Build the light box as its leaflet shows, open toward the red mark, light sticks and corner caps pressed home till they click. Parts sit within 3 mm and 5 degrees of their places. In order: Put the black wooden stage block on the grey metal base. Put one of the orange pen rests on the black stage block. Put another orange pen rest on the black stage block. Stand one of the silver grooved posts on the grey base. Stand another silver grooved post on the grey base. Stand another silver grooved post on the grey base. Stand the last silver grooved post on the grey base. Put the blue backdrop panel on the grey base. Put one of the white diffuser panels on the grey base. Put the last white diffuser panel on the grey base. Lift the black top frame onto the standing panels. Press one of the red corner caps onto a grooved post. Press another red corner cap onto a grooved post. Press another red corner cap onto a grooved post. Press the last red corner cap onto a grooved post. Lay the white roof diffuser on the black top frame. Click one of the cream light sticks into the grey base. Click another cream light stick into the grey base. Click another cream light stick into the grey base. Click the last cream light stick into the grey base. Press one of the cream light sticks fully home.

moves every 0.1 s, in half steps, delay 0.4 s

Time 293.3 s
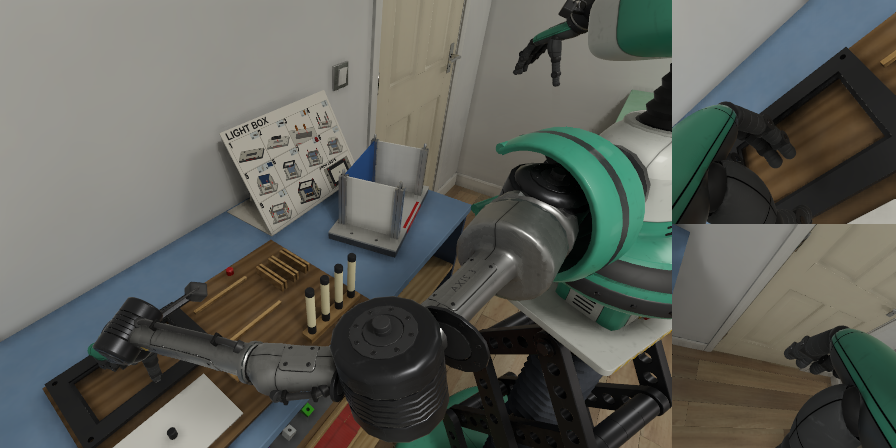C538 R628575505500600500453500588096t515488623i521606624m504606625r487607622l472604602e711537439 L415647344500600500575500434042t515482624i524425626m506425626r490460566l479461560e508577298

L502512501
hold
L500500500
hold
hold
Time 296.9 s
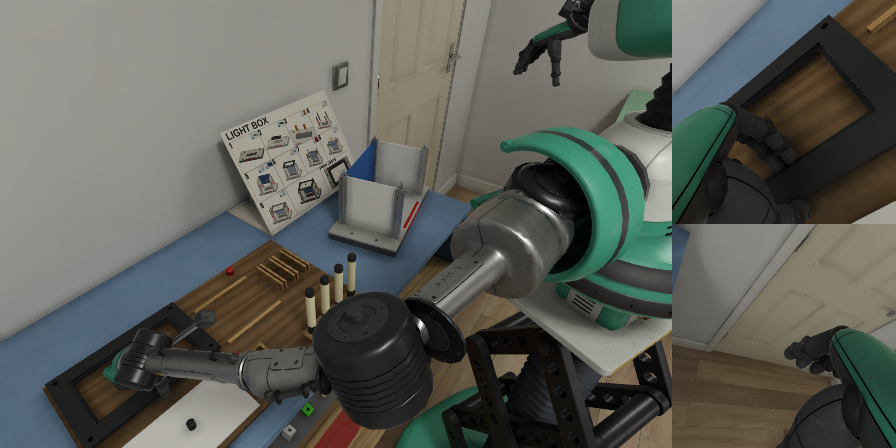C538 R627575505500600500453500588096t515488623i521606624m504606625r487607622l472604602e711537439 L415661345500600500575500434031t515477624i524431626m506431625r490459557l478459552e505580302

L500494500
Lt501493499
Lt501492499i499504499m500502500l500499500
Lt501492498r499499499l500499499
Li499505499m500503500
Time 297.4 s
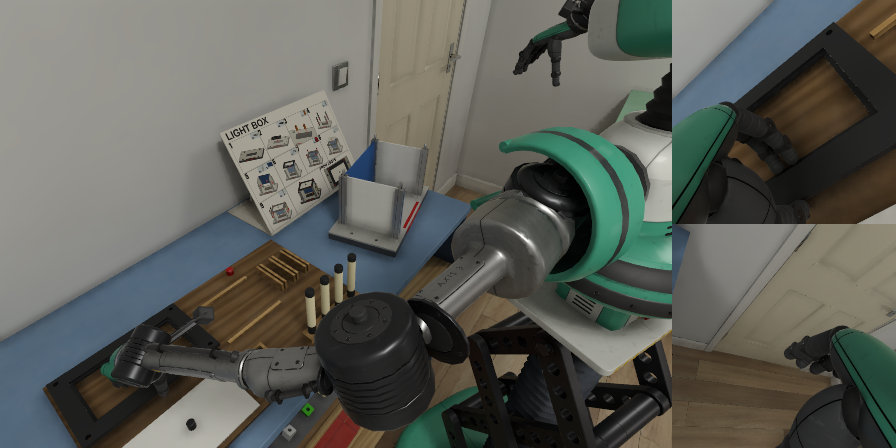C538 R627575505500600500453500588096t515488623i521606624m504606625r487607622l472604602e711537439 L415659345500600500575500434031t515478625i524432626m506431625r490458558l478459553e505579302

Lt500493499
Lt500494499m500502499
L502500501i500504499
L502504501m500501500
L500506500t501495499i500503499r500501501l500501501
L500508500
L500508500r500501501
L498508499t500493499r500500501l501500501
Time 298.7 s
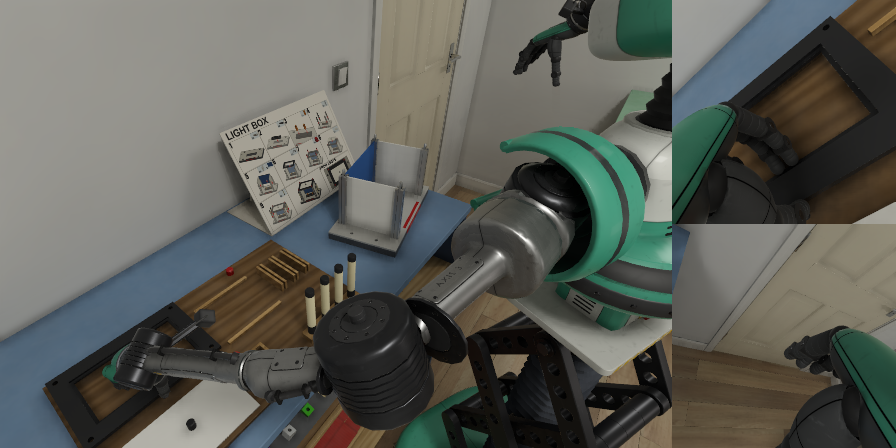C538 R628575505500600500453500588096t515488623i521606624m504606625r487607622l472604602e711537439 L415661345500600500575500434030t516478625i524433625m506432625r490459560l478460554e505580302

Lt500495499i500502500
Lt500498500i500501500
Lt500501500i500499500m500499500
Lt500501500i500499500m500498500
Lt500502500i500498500m500497500
Lt500502500i500497500m500497500
Lt500503500i500496500m500497500
Lt500502500m500496500r500500501l500500501
Lt500500499i500498500r500501503l500500502
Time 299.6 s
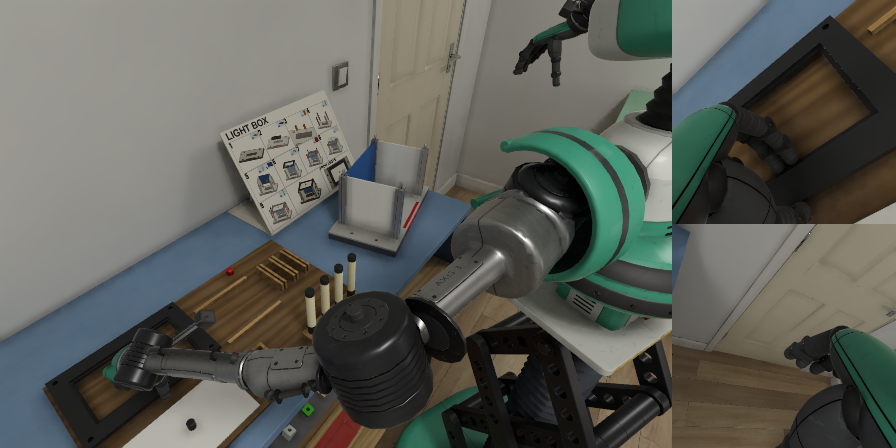C538 R628575505500600500453500588096t515488623i521606624m504606625r487607622l472604602e711537439 L415661345500600500575500434034t515480625i524431625m507430625r490459559l478460553e505580303

Lt500499500i500499500m500499500r500502503
Lt500499500r500502503l500500502
Li500499500r500500502
Lr500500502l500500502
Lr500500502
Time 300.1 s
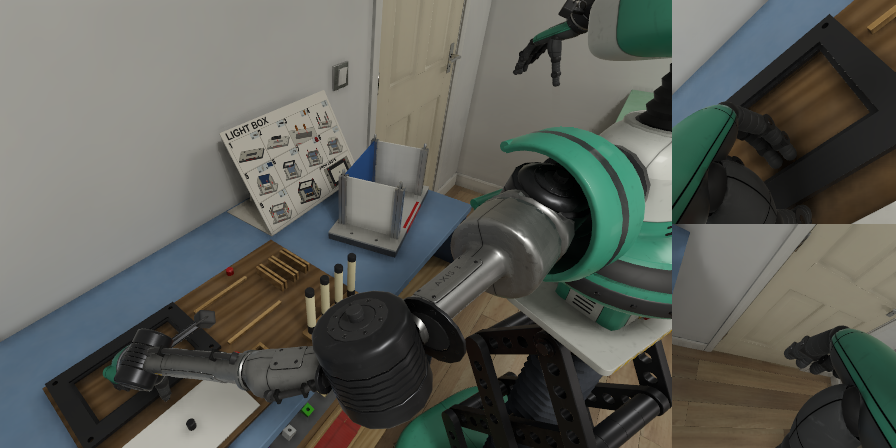C538 R628575505500600500453500588096t515488623i521606624m504606625r487607622l472604602e711537439 L415661345500600500575500434040t515482624i524427625m507425625r490459561l478460555e504580303

Lr500500502l501500502
Lr500499502l501501502
hold
L500502500
hold
L499502502
hold
L502502501
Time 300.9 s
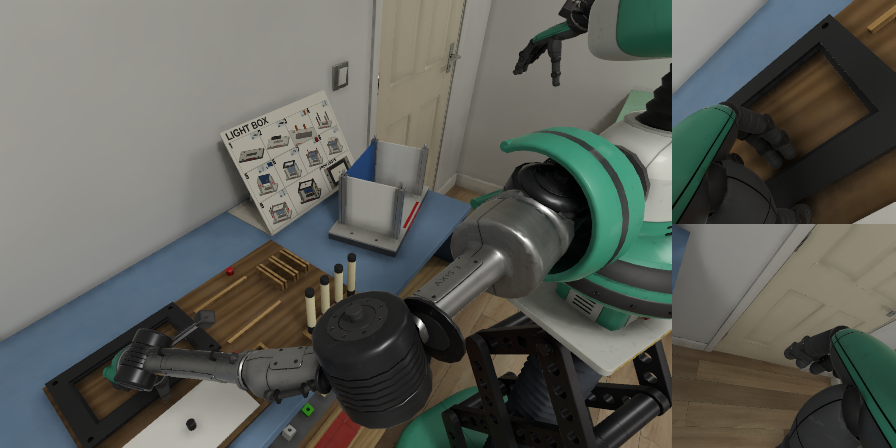C538 R627575505500600500453500588096t515488623i521606624m504606625r487607622l472604602e711537439 L415661345500600500575500434040t515481625i524426625m507426625r490460566l479461559e504580303

hold
hold
hold
hold
L498500499499500498500
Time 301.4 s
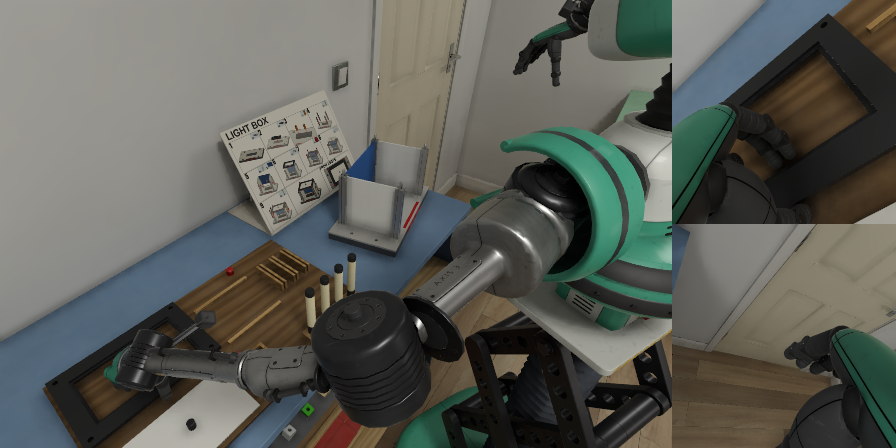C538 R627575505500600500453500588096t515488623i521606624m504606625r487607622l472604602e711537439 L415662345500600500575500434040t515481625i524426625m507426625r490460566l479461559e504580303

L498500499497500495500
L500498500497500495500
L502498501497500497500
hold
L499500502498500499500
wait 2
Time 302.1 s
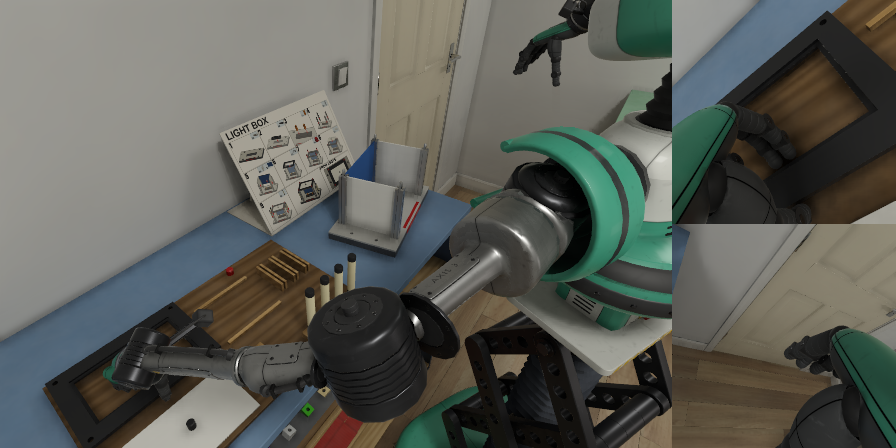C538 R627575505500600500453500588096t515488623i521606624m504606625r487607622l472604602e711537439 L415662345502600498575497434040t515481625i524426625m507426625r490460566l479461559e503579304

L501500498
hold
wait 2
L501500498
Li499500500
hold
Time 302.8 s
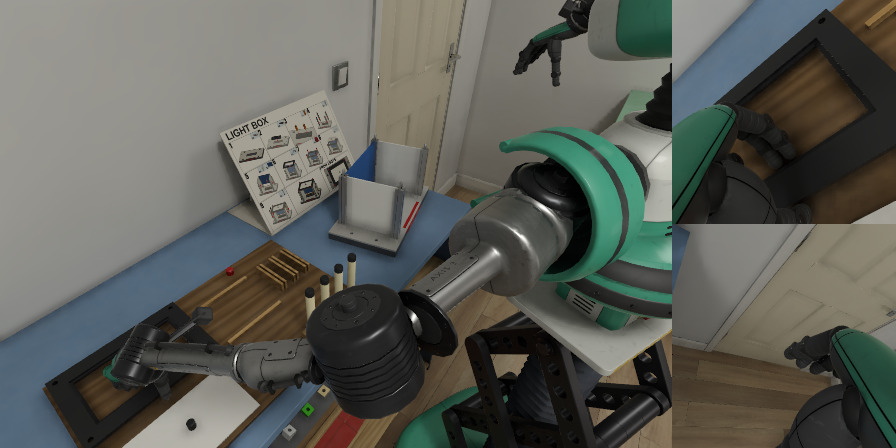C538 R628575505500600500453500588096t515488623i521606624m504606625r487607622l472604602e711537439 L415662345503600497575496434040t515481625i524426625m507426625r490460566l479461559e503579304

hold
Lt500494500i500505500m500505500
hold
Lt500495500i500505500m500505500
Lt500501500i500505500m500501500
Lt501486497i500506499m499507498r500500499l500500499
Lt502471491i499512497m499513495r500500497l500500497
Lt504463486i498516495m499517493l501500497
Lt503466487i498515495m500515494r500500497
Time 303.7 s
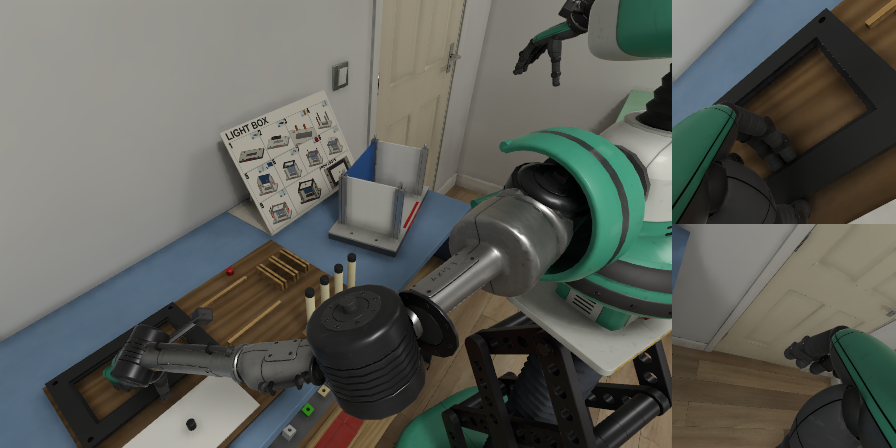C538 R628575505500600500453500588096t515488623i521606624m504606625r487607622l472604602e711537439 L415662345503600497575496434033t515478625i523430626m507430626r490460566l479461559e503579304

Lt503468488i498516495m500516494r500500497l501499498
L500500500t503471490i499514496m500515495l500500498
Lt502473491m499514495r500500497l500500498
L500496500t502475492i499512497m499513496l500500498
L502492501t502477493i498511497m499512496r500499497l500499498
L502490501t502479494i498510497m499511496l500499498
L500490500t501481495i499510498r500499498
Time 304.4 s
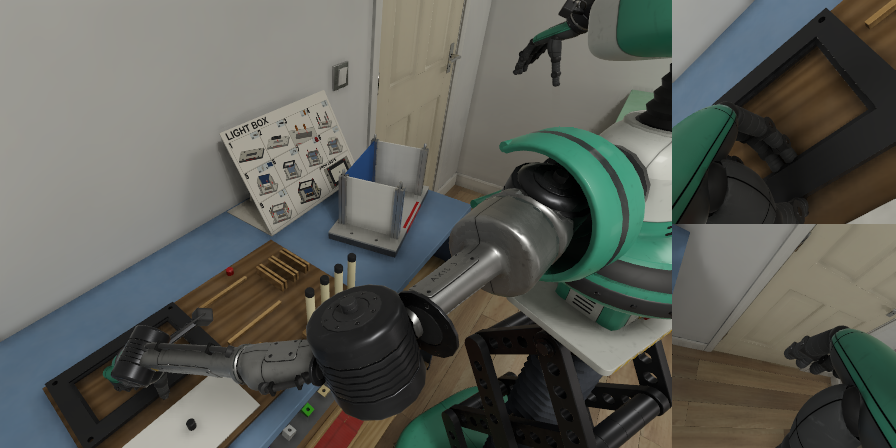C538 R627575505500600500453500588096t515488623i521606624m504606625r487607622l472604602e711537439 L415662344503600497575496434029t515475624i524431625m507431625r490460561l479460555e503579304

L500490500m500510497r500499498l500499499
L500488500t502480494m500511496l500499499
L500490500
L500492500i498511497r499499499
hold
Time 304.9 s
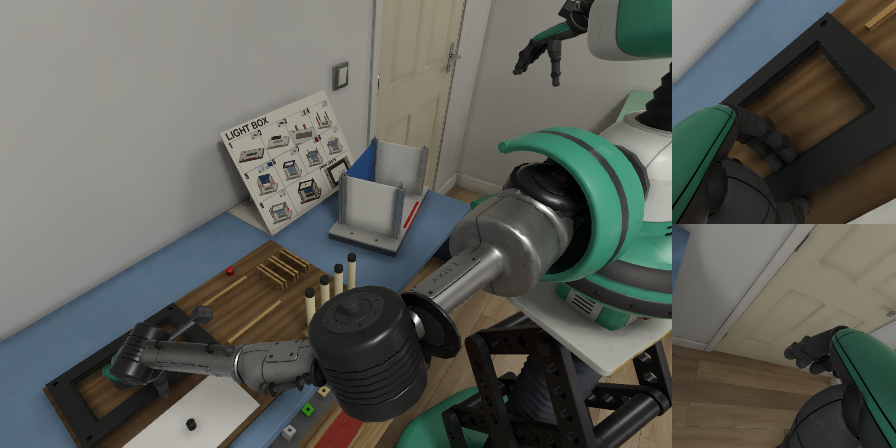C538 R627575505500600500453500588096t515488623i521606624m504606625r487607622l472604602e711537439 L415661344503600497575496434030t515475624i524431625m506431625r490459558l478459552e504579304

Lt502478494i498513496m499513495r500499499
Lt502477493
Lt502476493m499514495r500499500
Li499514496
hold
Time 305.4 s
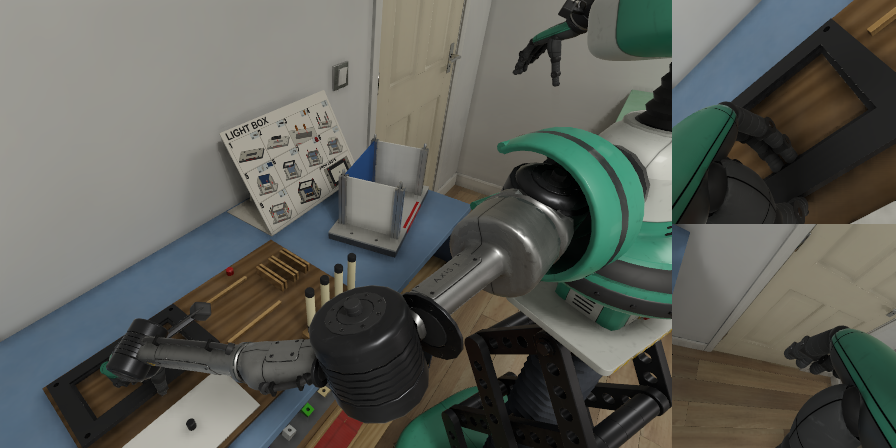C538 R627575505500600500453500588096t515488623i521606624m504606625r487607622l472604602e711537439 L415659344503600497575495434030t515475624i523430626m507430626r490458556l478458551e504578303

L502496501
L502494501502500501500
L500496500
hold
hold
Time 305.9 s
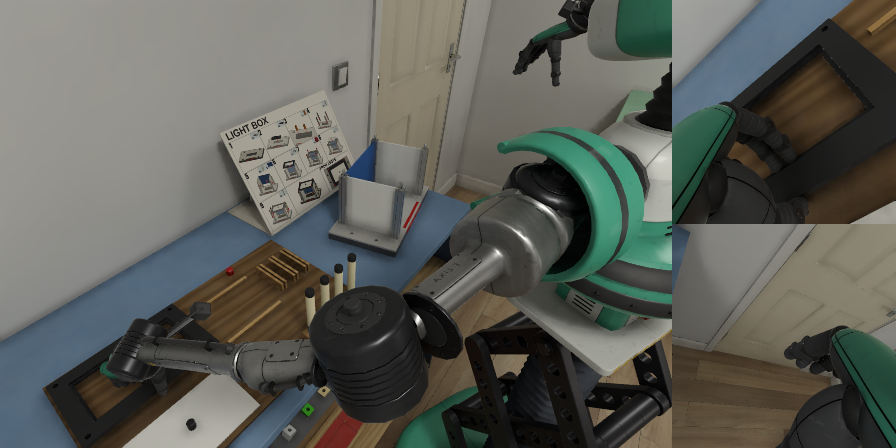C538 R627575505500600500453500588096t515488623i521606624m504606625r487607622l472604602e711537439 L415659344503600497575495434029t515475624i524430626m506430626r490457556l478458551e504578303

Lt502477494i498513497
hold
hold
Lt501478494m500513495
Lt501480494i499512496m500512495
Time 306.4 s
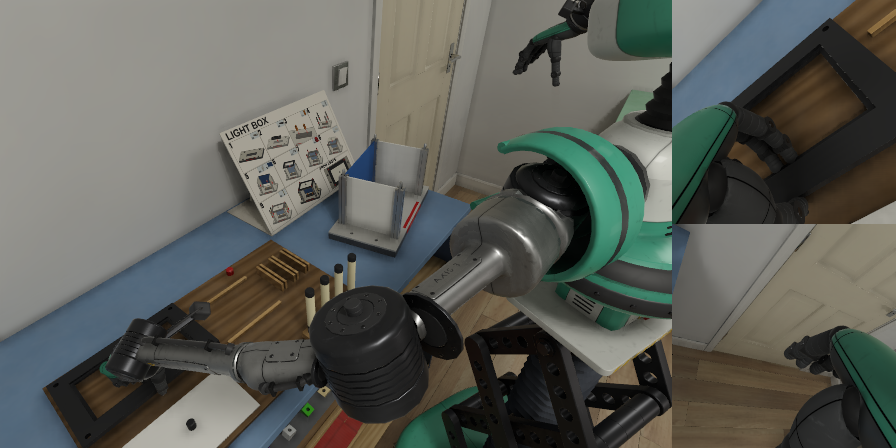C538 R627575505500600500453500588096t515488623i521606624m504606625r487607622l472604602e711537439 L415659344504600497575495434029t515475624i524430626m506430626r490457556l478458551e504578303

Lt501481495
Li499511497m500511496
Lt501480494m500512495
Lt502478494i499512497
hold
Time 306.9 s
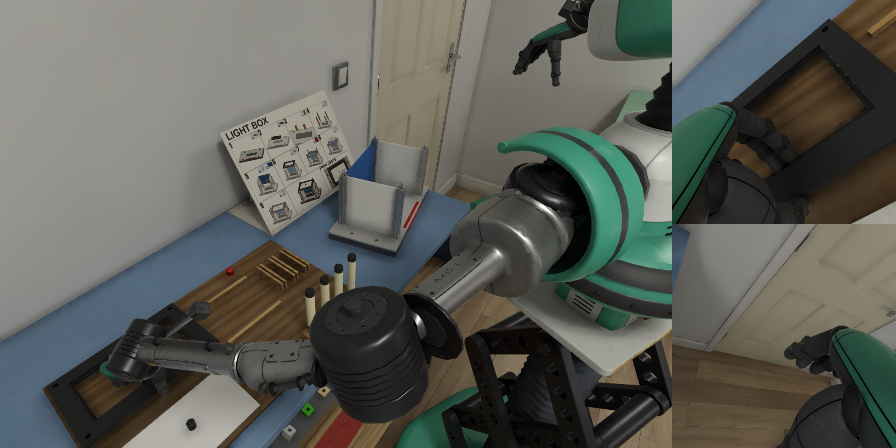C538 R627575505500600500453500588096t515488623i521606624m504606625r487607622l472604602e711537439 L415659344504600497575495434029t515475624i523430626m506430626r490457556l478458551e504578303

Lm499513495
hold
L500496500
hold
L500494500
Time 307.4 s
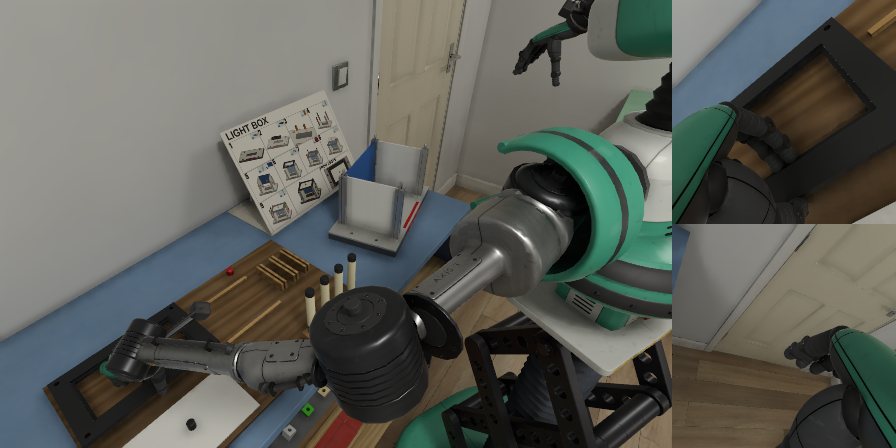C538 R627575505500600500453500588096t515488623i521606624m504606625r487607622l472604602e711537439 L415659345504600497575495434030t515475624i524431625m507430626r490457556l478458551e504578303

L500492500
hold
L502494501
L502494501
hold
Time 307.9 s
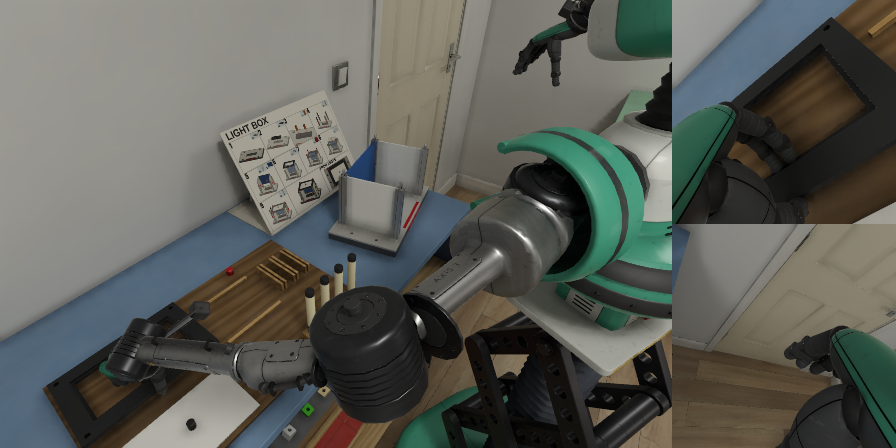C538 R627575505500600500453500588096t515488623i521606624m504606625r487607622l472604602e711537439 L415658345504600497575495434029t515475624i524431625m506430626r490457556l478458551e504578303

L500496500
Le502508499
hold
hold
hold
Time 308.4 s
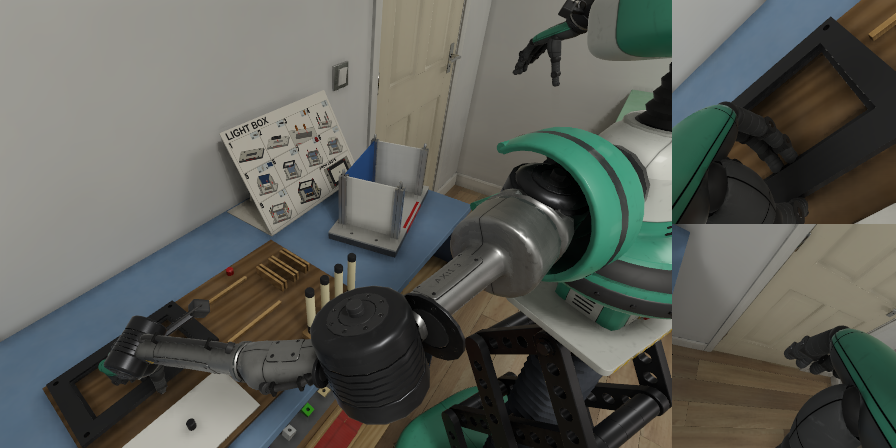C538 R627575505500600500453500588096t515488623i521606624m504606625r487607622l472604602e711537439 L415657345504600497575495434029t515475624i524431625m506430626r490457556l478458551e504578303

hold
hold
hold
hold
hold
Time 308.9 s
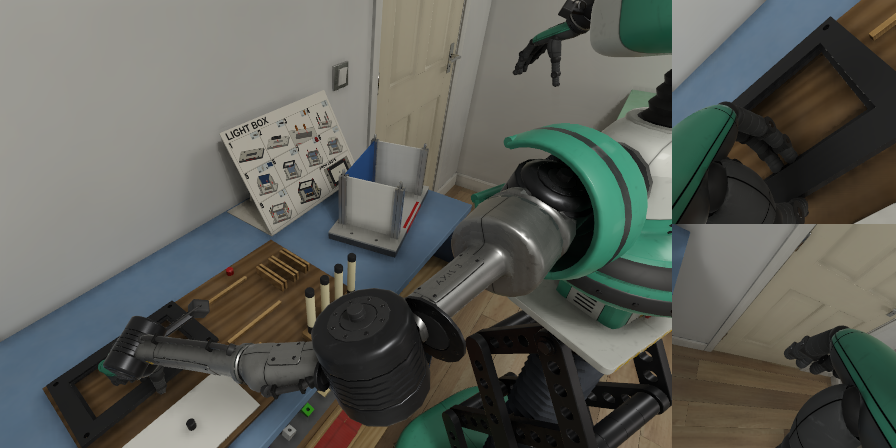C538 R627575504500600500453500588096t515488623i521606624m504606625r487607622l472604602e711536439 L415657344504600497575495434029t515475624i524431625m506430626r490457556l478458551e504579303

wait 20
Lt503479494i498513496
hold
hold
hold
Lt501478493m500513494
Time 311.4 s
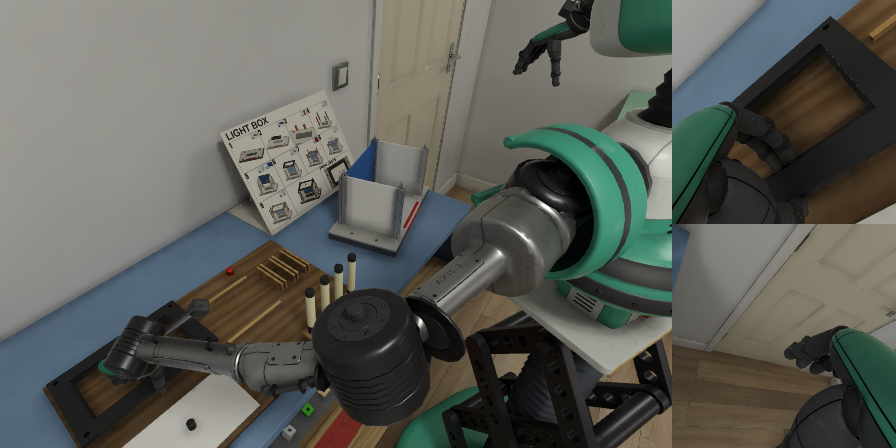C538 R627575505500600500453500588096t515488623i521606624m504606625r487607622l472604602e711536439 L415657345504600497575495434029t515475624i524431625m506430626r490457556l478458551e504579303

hold
hold
Lt502475493i498514496m500514494
Lt502474492i498515496
Lt502473492
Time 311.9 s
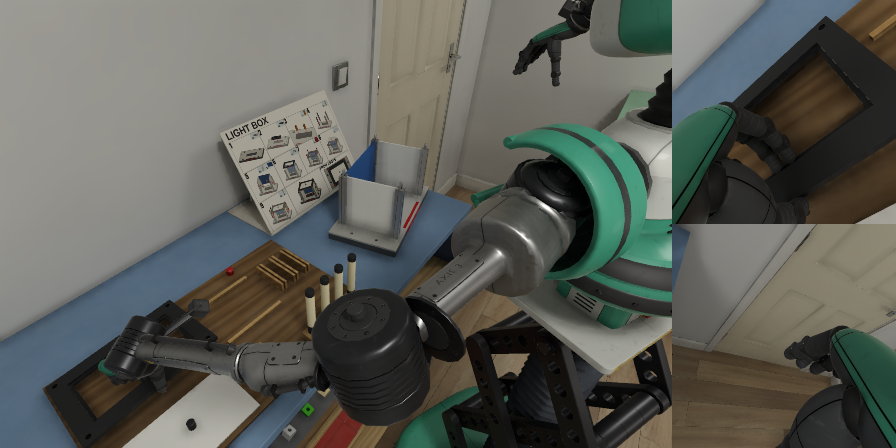C538 R627575505500600500453500588096t515488623i521606624m504606625r487607622l472604602e711536439 L415657345504600497575495434029t516475624i523431625m506431626r490457556l478458551e504579303

Lt502474492
Li499514496
Lt502475493
hold
hold
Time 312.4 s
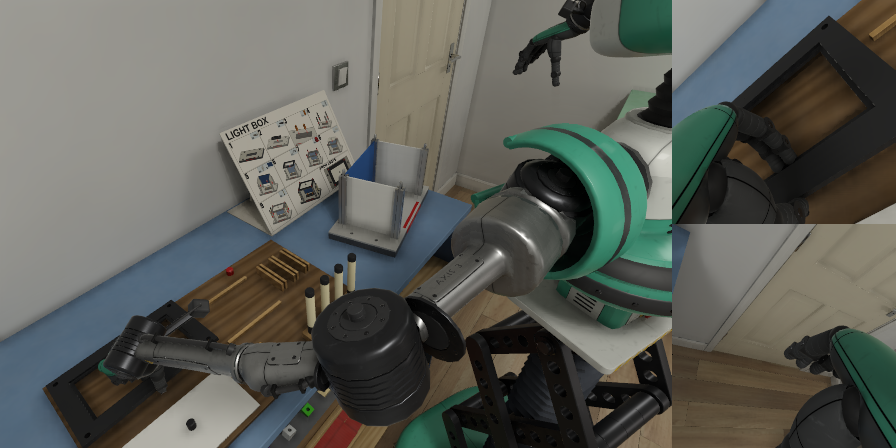C538 R627575505500600500453500588096t515488623i521606624m504606625r487607622l472604602e711536439 L415657345504600497575495434029t516475624i523431625m508431625r490457556l478458551e504579303

Lt502477494i498513497m498513495
hold
Li498512497m499512495
Lt501478494
Lt501480494i499512496
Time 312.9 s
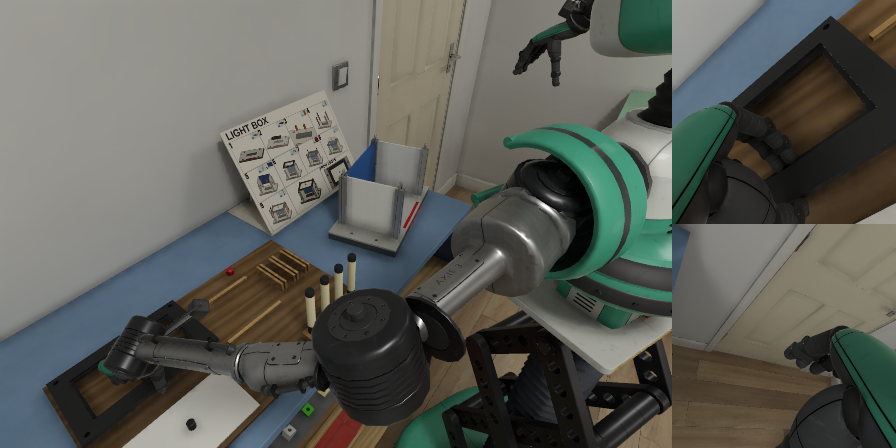C538 R627575505500600500453500588096t515488623i521606624m504606625r487607622l472604602e711536439 L415657345504600497575495434029t516476624i523431625m508431625r490457556l478458551e504579303

Lt501480495
Li499511497m499511496
Lt501478494i499512497m499512495
hold
hold
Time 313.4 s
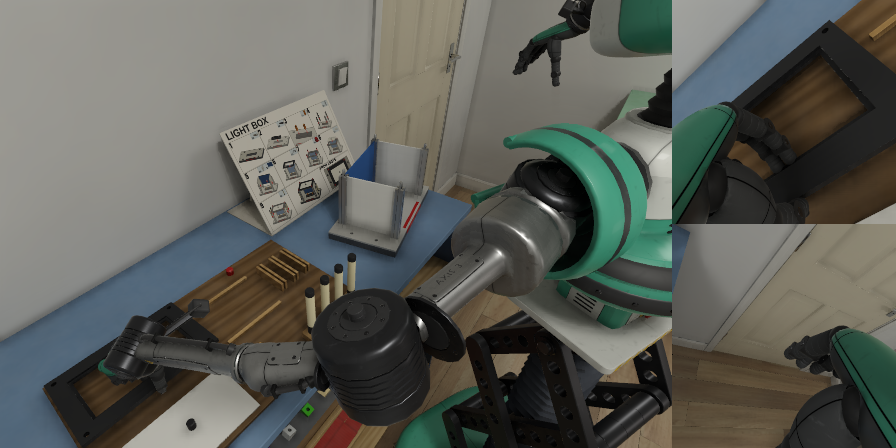C538 R627575505500600500453500588096t515488623i521606624m504606625r487607622l472604602e711536439 L415657345504600497575495434029t516476624i523431626m507431625r490457556l478458551e504579303

L502496501
L502494501501500502500
L502486501503500505500
L504480501502500507500
L512480510502500509500
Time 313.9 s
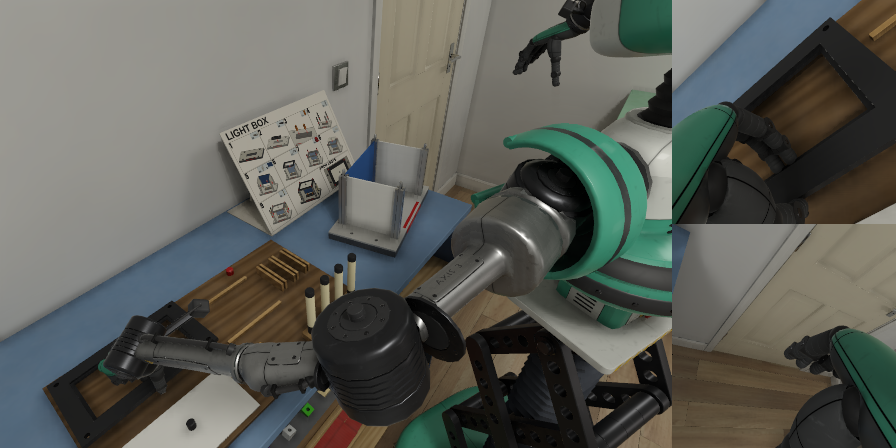C538 R627575505500600500453500588096t515488623i521606624m504606625r487607622l472604602e711536439 L415657345504600497575495434030t515476624i523431625m507431625r490457556l478458551e504579303

L521480521502500509500t502479494i500507498m499510497
L533476538504500507500t502481495
L545476552t502484496
L551478560501500502500t502488497m500511496
L551482562t499511503i501495502m501495502r500503510l501503509
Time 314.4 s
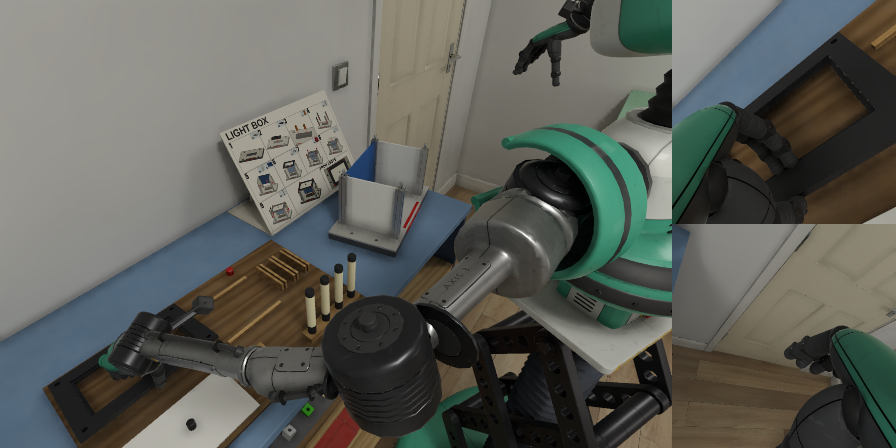C538 R627575505500600500453500588096t515488623i521606624m504606625r487607622l472604602e711536439 L416654345499600498575500434025t515473624i522435625m506432625r490457556l478458551e507578300

L548486564501502502500e509494492
L551486562501502502500
L549482560501500502500
L549478560501500502500i500499500
L549474560501498502500
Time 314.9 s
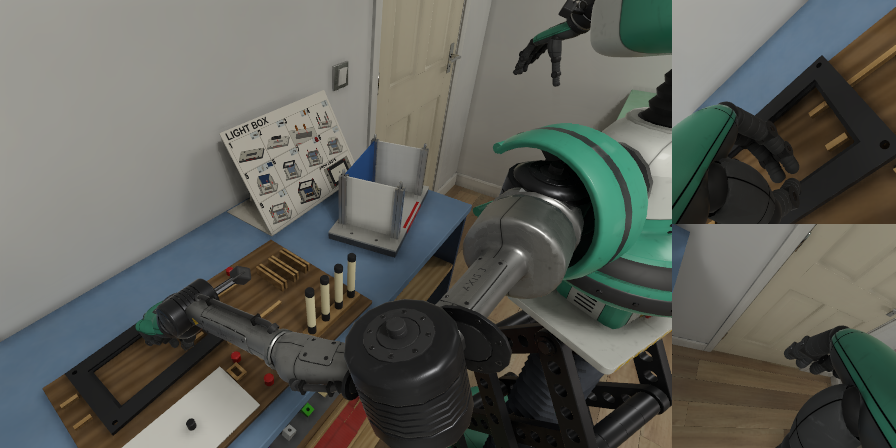C538 R628575505500600500453500588096t515488623i521606624m504606625r487607622l472604602e711536439 L427648359494600500576504435007t516462622i523440624m506440623r490458558l479460553e511574295

L550472558e498508501
L548468557500498500500
L546468557500498500500
L547468555501496498500
L548466557
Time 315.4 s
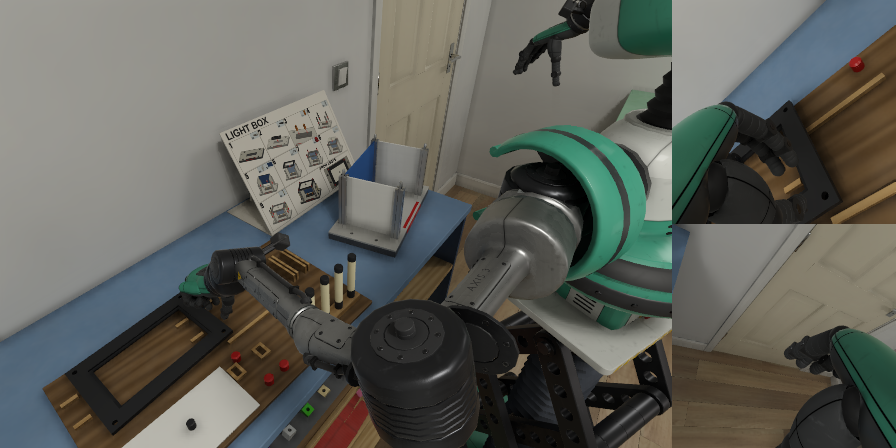C538 R627575505500600500453500588096t515488623i521606624m504606625r487607622l472604602e711537439 L441643375491600501575507435023t515473625i524434625m507434625r490460566l479461560e512573294

L549468555500498500500
L549466554498498499500e477504523
L551466554498496499500
L551464556500496500500
L549460554500496500500
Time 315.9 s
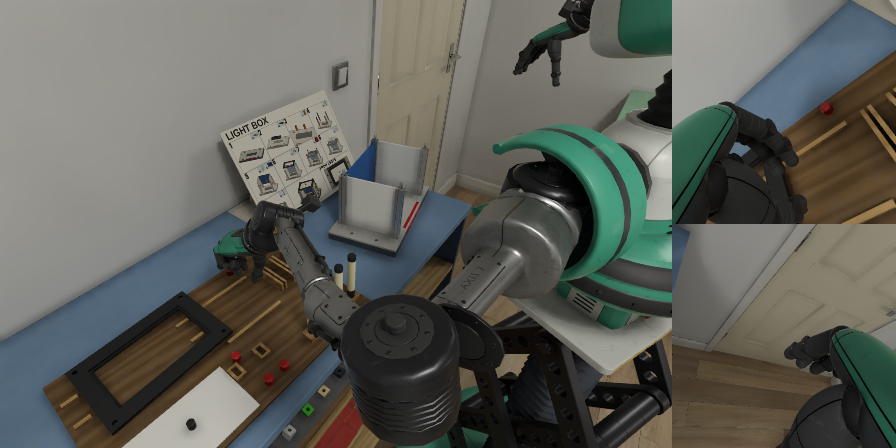C538 R627575505500600500453500588096t515488623i521606624m504606625r487607622l472604602e711537439 L454635390492600501577507437024t515473625i524434625m507434625r490460566l479461560e509574297

L551460548500496500500
L553462546500496500500
L553462546500496500500
L553464546498496499500
L553464548498496499500
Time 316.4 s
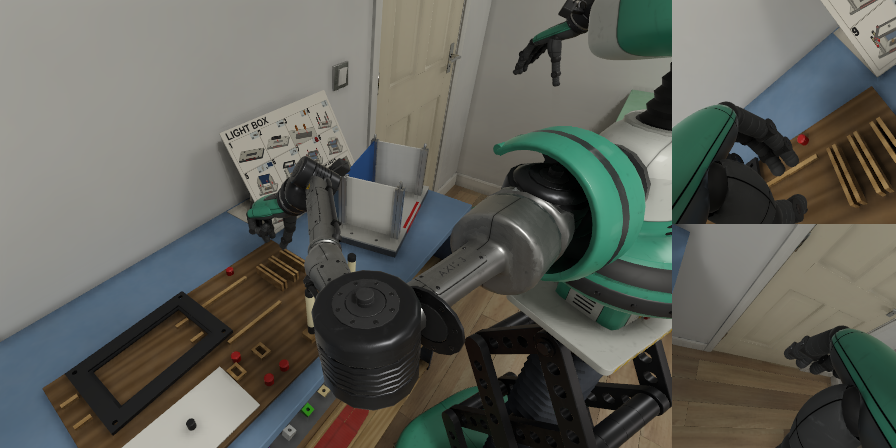C538 R627575505500600500453500588096t515488623i521606624m504606625r487607622l472604602e711537439 L467625405491600500579507439024t515473625i524434625m507434625r490460566l479461560e502574305

L555464549500496500500
L557468549500494500500
L559478548e474480576
L560486551501496498500
Re500500500 L560492551500496500500e485476583
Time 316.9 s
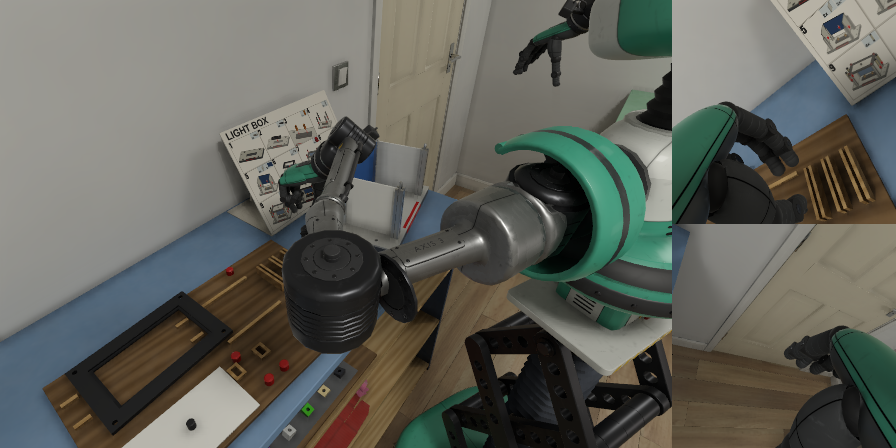C538 R627575505500600500453500588096t515488623i521606624m504606625r487607622l472604602e711537439 L481615417491600500582507443024t515473625i524434625m507434625r490460566l479461560e494571318

L562500551498496499500
L562498553500496500500
L563498557500496500500
L561498555500496500500
L562500553e513486591
